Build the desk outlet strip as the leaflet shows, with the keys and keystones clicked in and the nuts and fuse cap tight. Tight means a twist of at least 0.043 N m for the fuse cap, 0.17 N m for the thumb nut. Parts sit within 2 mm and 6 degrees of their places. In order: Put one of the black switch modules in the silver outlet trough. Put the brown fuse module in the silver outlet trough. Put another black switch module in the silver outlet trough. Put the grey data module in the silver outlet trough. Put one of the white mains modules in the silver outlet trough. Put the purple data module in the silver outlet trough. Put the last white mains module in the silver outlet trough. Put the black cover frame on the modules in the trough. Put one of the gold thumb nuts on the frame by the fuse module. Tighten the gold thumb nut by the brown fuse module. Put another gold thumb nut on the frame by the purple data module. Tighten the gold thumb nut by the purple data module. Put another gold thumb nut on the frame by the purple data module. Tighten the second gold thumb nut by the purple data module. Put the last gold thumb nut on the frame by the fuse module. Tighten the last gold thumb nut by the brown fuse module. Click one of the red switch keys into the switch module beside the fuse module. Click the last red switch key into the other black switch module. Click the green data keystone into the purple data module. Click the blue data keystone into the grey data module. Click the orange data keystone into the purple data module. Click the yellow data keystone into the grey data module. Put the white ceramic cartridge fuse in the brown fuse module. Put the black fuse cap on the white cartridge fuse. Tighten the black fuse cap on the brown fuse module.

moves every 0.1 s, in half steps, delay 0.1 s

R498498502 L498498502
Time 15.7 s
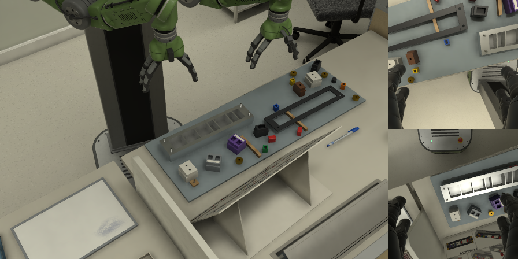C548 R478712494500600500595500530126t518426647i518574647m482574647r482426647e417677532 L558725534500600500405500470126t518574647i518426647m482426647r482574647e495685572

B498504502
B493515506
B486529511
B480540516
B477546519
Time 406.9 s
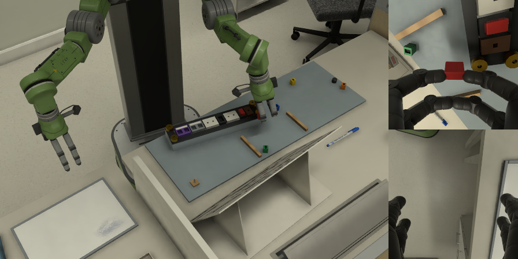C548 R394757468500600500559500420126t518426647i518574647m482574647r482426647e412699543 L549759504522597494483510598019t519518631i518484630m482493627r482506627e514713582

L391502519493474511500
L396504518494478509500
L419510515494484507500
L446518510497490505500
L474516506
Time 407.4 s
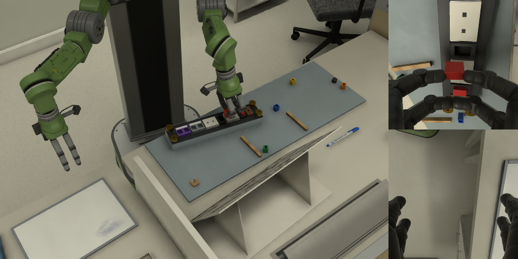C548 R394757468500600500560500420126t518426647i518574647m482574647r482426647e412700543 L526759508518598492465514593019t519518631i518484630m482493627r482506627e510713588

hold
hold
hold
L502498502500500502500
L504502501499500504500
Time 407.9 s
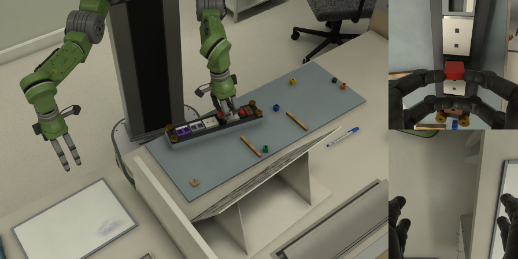C548 R394757468500600500560500420126t518426647i518574647m482574647r482426647e412700543 L522762508516598492463513592019t519518631i518484630m482493627r482506627e510713589

L504504501499500506500
L504508501499500506500
L503508503
hold
L501502504
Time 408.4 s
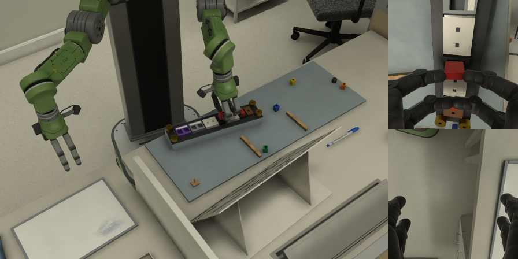C548 R394757468500600500559500420126t518426647i518574647m482574647r482426647e412700543 L523763508513599492463513592019t519518631i518484630m482493627r482506627e510713589

L503502507
L503502507502500498500
L501500504507500495500
L498500500512500490500
L497500497515500487500
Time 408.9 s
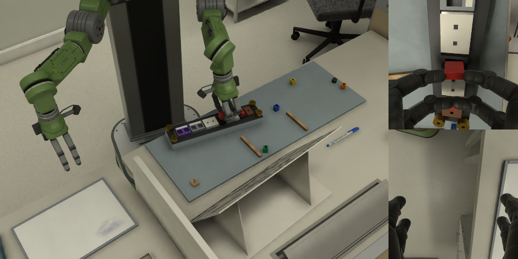C548 R394757468500600500559500420126t518426647i518574647m482574647r482426647e412700543 L523764509515599495463510592019t519518631i518484630m482493627r482506627e510713587

L497500497515500487500
L498498500508500492500
L500498502503500497500
hold
hold
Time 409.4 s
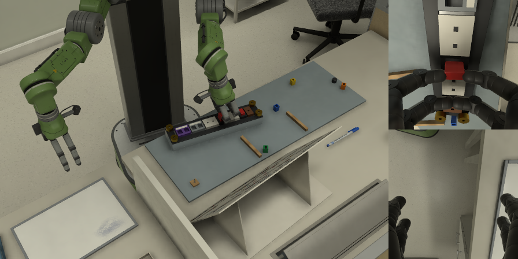C548 R394757468500600500560500420126t518426647i518574647m482574647r482426647e412700543 L523764509522597503463505593019t519518631i518484630m482493627r482506627e509711583

hold
L500498500505500495500
L498498500513500489500
L497498497518498486500
L497498497515498487500
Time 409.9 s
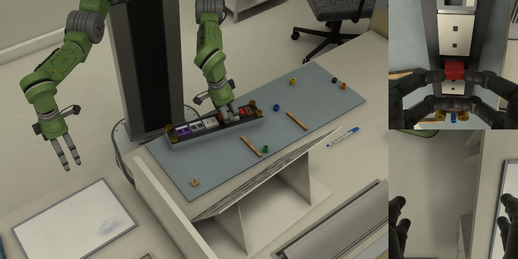C548 R394757468500600500559500420126t518426647i518574647m482574647r482426647e412700543 L523764508527596509463502593019t519518631i518484631m482493627r482506627e508710578

L498502500510500492500
L500508502i501513494
L500510502500500500500i501513494
L500510502i501513494
Li501513494
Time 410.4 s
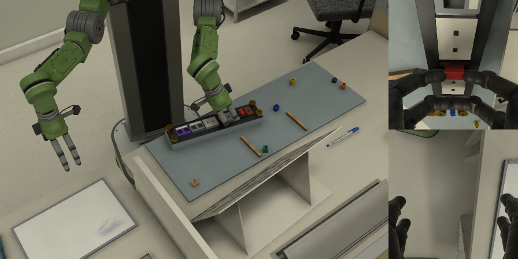C548 R394757468500600500560500420126t518426647i518574647m482574647r482426647e412700543 L522765508532594515463498593019t519518631i518484631m482493627r482506627e507709576

L502502502i501513494
Li501513494
Li501513494
Lt500494497i501510496m500503499
L502500502t500498499i500504499m500501500r500499500
L502498502t500501500i500499500m500499500r500501500
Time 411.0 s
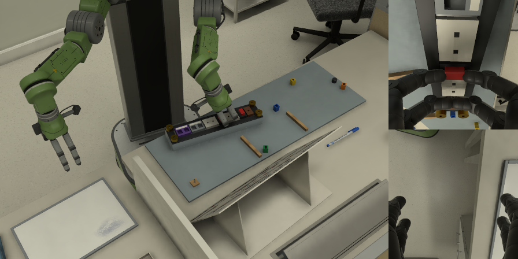C548 R394757468500600500559500420126t518426647i518574647m482574647r482426647e412700543 L522765508531594515463498593019t519518630i518484630m482493627r482506627e507709576

L501492504498500500500t500501500
L499486504t500502500i500498500m500498500r500502500
L499484504496500499500t500502500i500498500m500497500r500503500
L499486504t500505500i500495500m500492501r500508501
L501492504i500494500m500488502r500512502
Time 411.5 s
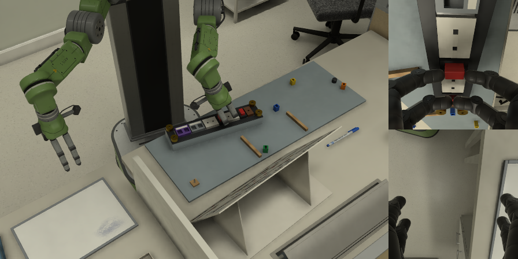C548 R394757468500600500560500420126t518426647i518574647m482574647r482426647e412700543 L522763508532594513463500593024t519521631i518481631m482491627r482509627e507709577

L502496502t500501500i500497500m500489503r500511503
Lm500492502r500508502
Lt500491500i500504500m500502502r500498502
Lt500490500i500506500
Lt500493500
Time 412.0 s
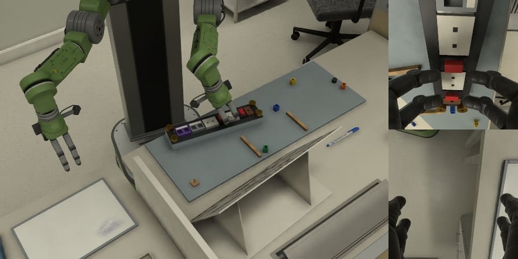C548 R394757468500600500560500420126t518426647i518574647m482574647r482426647e412700543 L522762508532594513463500593025t519520631i518478631m482481630r482519630e507708577

Lt500496500i500506500m500505500r500495500
Li500506500m500505500r500495500
Li500506500m500505500r500495500
Lt500497500i500506500m500505500r500495500
Lt500496500i500506500m500505500r500495500
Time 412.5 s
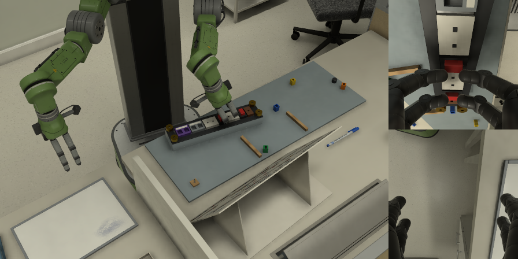C548 R394757468500600500560500420126t518426647i518574647m482574647r482426647e412700543 L522762508532594513463500593011t519514631i518487631m482488631r482512631e507708577

Li500506500m500505500r500495500
Lt500496500i500506500m500505500r500495500
Lt500496500m500505500r500496500
Lt500496500
Lt500500499i500502499m500502499r500498499
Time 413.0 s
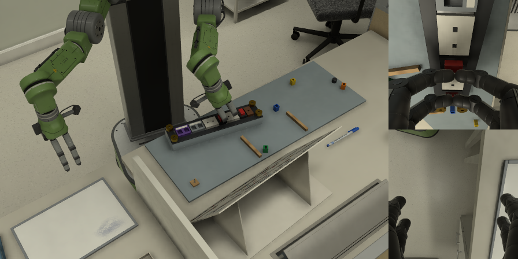C548 R394757468500600500560500420126t518426647i518574647m482574647r482426647e412700543 L522762508532594513463500593000t519508631i518494631m482493631r482507631e507708577

Lt500498498i500506497m500506497r500494497
Lt500496497i500508495m500508495r500491495
Lt500495497
Lm500508495
hold
L500502502
L500504502498500500500
L502506502
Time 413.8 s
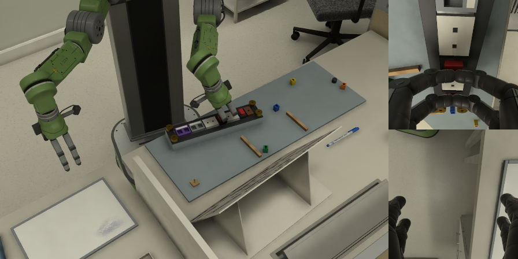C548 R394757468500600500560500420126t518426647i518574647m482574647r482426647e412700543 L522763508532594513463500593000t519507630i518496631m482494631r482506631e507709577

L501506504498500500500
L501506504498500500500t500497498m500507496r500493496
L501508504498500500500t500496498
Lm500508495r500492495
L502506502
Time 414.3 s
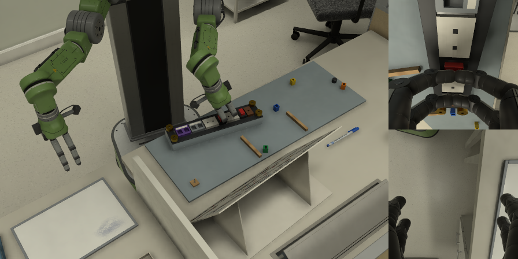C548 R394757468500600500559500420126t518426647i518574647m482574647r482426647e412700543 L522764508532594511463502593000t519507630i518496630m482494631r482506631e507710578

hold
hold
L512496494500494498500t500494497i500509495m500510494r500490494
L526488485500484498500t500492496i500513493m500514491r500486491
L549490466500464500500t500497497i500506495m500508494r500492494
L566494453500446500500t500506500i500494499m500496498r500504498
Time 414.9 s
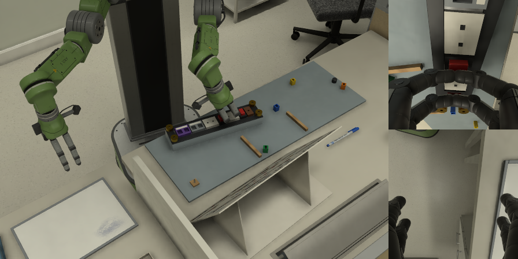C548 R394758468500600500560500420126t518426647i518574647m482574647r482426647e412700543 L526762506532594514456502590000t519507630i518496630m482494631r482505631e509707572

L571498450500434500500t500512501i500486500m500487499r500513499
L563500455500432500500t500512502i500485501m500487500r500514500
L561500456500430502500t500507500
L561500456498432502500t500503500m500495501r500505501
L564504451498432500500
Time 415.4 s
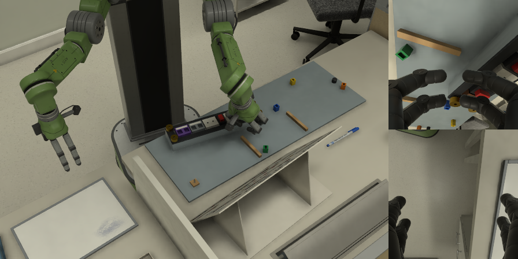C548 R394757468500600500560500420126t518426647i518574647m482574647r482426647e412700543 L542763494517594530414500550021t519519631i518482630m482482630r482519630e519695549

L563512449498438500500
L548522462496456499500
L527532479496474499500
L510524494
hold
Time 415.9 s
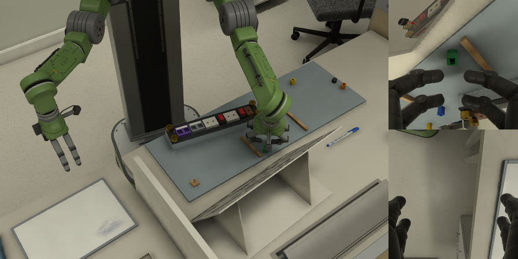C548 R394758468500600500560500420126t518426647i518574647m482574647r482426647e412700543 L553768485505593535401500514023t519520631i518481631m482481631r482519631e529687535

hold
hold
L500500502
hold
L499502504500496502500
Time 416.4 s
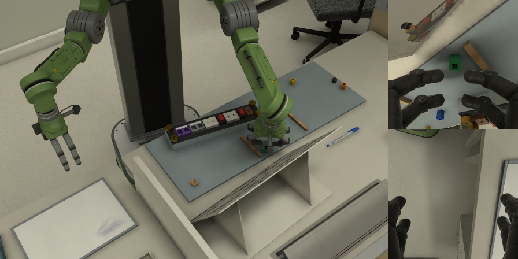C548 R394757468500600500559500420126t518426647i518574647m482574647r482426647e412700543 L553769485505594534401500513023t519520631i518481631m482481631r482519631e529688535

L497508505500492502500
L497514505500492500500
L497518503
L500514502
L500512502
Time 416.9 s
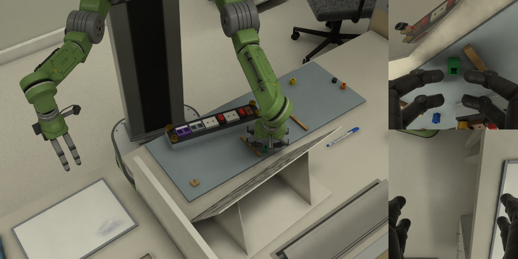C548 R394757468500600500560500420126t518426647i518574647m482574647r482426647e412700543 L553772485503594534400500508023t519520631i518481631m482481631r482519631e530688533

L500508502
hold
hold
Lt500496500i500503500m500503500r500497500
Lt500494500i500505500m500505500r500495500
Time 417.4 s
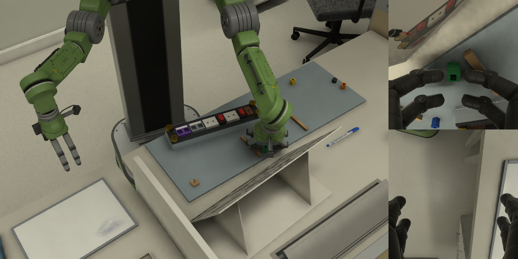C548 R394757468500600500560500420126t518426647i518574647m482574647r482426647e412700543 L553774485503594534400500508022t519519631i518481631m482481631r482519631e530689533

Lt500494500m500505500r500495500
Lt500496500i500505500m500505500r500495500
Lt500502500i500502500m500505500r500495500
Li500500499m500505500r500495500
Li500499500m500505500r500495500
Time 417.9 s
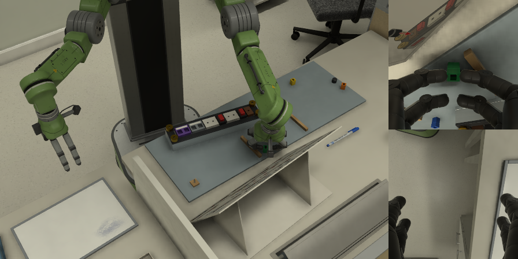C548 R394757468500600500560500420126t518426647i518574647m482574647r482426647e412700543 L553774485503594534400500508014t519515631i518485631m482488631r482512631e530689533

Lm500505500r500495500
Lm500505500r500495500
Lt500498499i500501499m500501499r500499499
Lt500495498i500506497m500504497r500495497
Lt500496500i500503500m500503500r500497500
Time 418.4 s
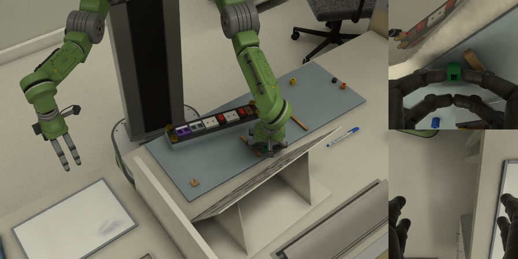C548 R394757468500600500560500420126t518426647i518574647m482574647r482426647e412700543 L553774485503594534400500508014t519515630i518485630m482493630r482507630e530689533

Lt500499500i500501500m500501500r500499500
Lt500497499i500504498m500505498r500495498
Lt500494496i500510494m500509493r500491493
L499500506t500492495i500511493m500511492r500489492
Lt500492496i500512494m500512493r500489493
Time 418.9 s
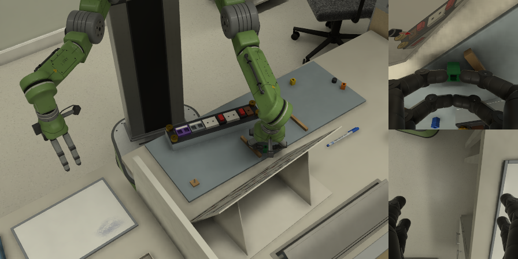C548 R394757468500600500560500420126t518426647i518574647m482574647r482426647e412700543 L553774485503594534400500508011t519514630i518486630m482494630r482506630e530689533

Li500511495m500511494
hold
hold
L499478504498504500500e495518515
L492456506496510499500e486526528
L469436511495524497500
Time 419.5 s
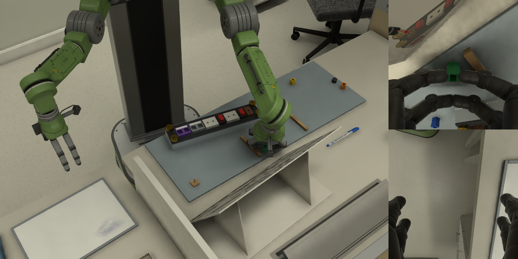C548 R394758468500600500559500420126t518426647i518574647m482574647r482426647e412699543 L552771485504594533401500510011t519513630i518486630m482494630r482506630e528692537

L440428519491538496500
L412444527489552493500
L394466532487560495500
L387488530487564495500
L389498528486564497500
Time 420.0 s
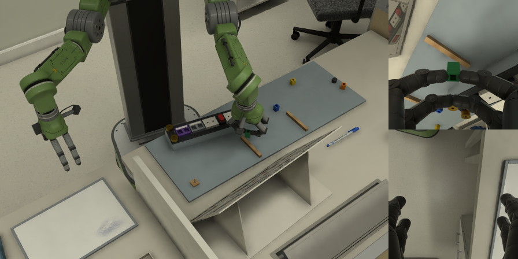C548 R394757468500600500559500420126t518426647i518574647m482574647r482426647e412699543 L533758490519597518413508548011t519513630i518486630m482494630r482506630e512702557

L387502528485564501500
L385502527485564503500e466544576
L385502527485558505500
L390504526487550505500
L411508521491534504500
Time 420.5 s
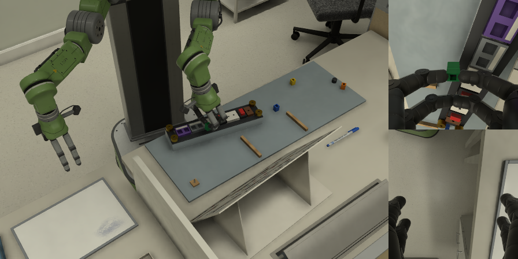C548 R394757468500600500560500420126t518426647i518574647m482574647r482426647e412700543 L505759495522597493450518585011t519513630i518486630m482494630r482506630e504711576

L439518515495522503500
L470514508
hold
hold
hold
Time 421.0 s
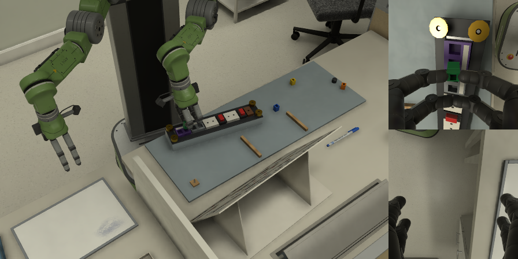C548 R394758468500600500560500420126t518426647i518574647m482574647r482426647e412700543 L493761497519597487462520590011t519513630i518486630m482494630r482506630e502713579

L502500502
hold
L502500500500500498500
L500502498499502494500
L500504498500502492500
L502506500
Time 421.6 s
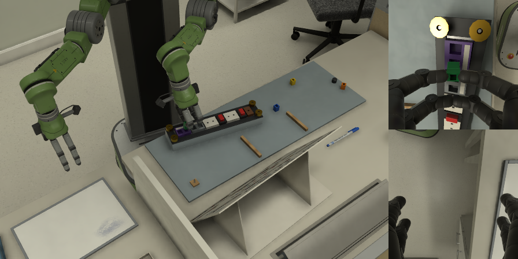C548 R394757468500600500559500420126t518426647i518574647m482574647r482426647e412700543 L493762497522597487463521590011t519513630i518486630m482494630r482506630e502713578

L503506503
L503506505
hold
L503502507
L503500507504500499500
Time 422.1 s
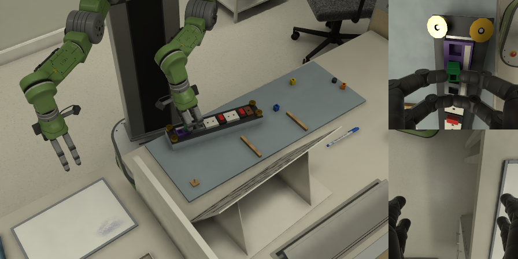C548 R394757468500600500560500420126t518426647i518574647m482574647r482426647e412700543 L494763497523596487463521590011t519513630i518486630m482494630r482506630e502714578

L500500502512500494500
L498500498519500490500
L497500495521500488500
L498498498516500491500
hold
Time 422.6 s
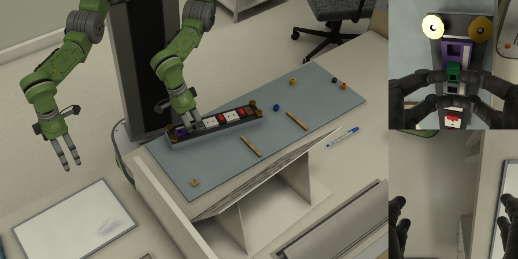C548 R394758468500600500559500420126t518426647i518574647m482574647r482426647e412700543 L494764497529596499464512593011t519513630i518486630m482494630r482506630e499709570

hold
L502498502500500500500
hold
hold
L500500502503500497500
